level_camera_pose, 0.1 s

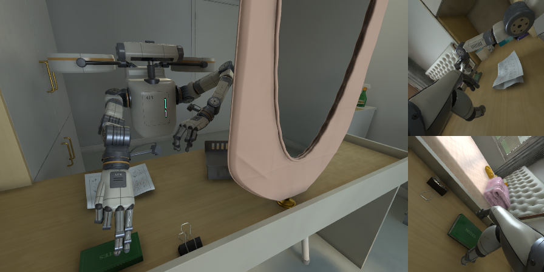R -193 372 346, -18 97 -15, 46 -6 -89, 96, tips 15 -12 123, 24 106 124, 6 107 125, -10 40 66, -21 39 59. L -74 303 657, -26 90 -35, 53 44 73, 44, tips 15 -17 124, 23 -76 126, 7 -77 125, -10 -41 66, -22 -40 59. Camera 438, 1 36 93, 100 -2 0
R452593337482597485546494411096t500500500i500500500m500500500r500500500l500500500 L481576414474590465553544573044t500500500i500500500m500500500r500500500l500500500

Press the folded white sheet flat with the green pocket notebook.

Ri500499500r500500499l499500500
